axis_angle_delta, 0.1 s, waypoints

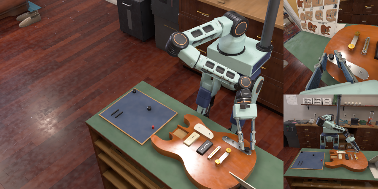R 444 360 914, 60 53 -60, 65 -76 -1, 30. Base. Camera 1390 715 2097, -51 -54 -67, -68 73 -7

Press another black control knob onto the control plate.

position: 0.3 -0.4 1.5; rotation: 0.11 -0.98 -0.16 0.5; gripper: 5.2
base: 0.0 0.0 0.0
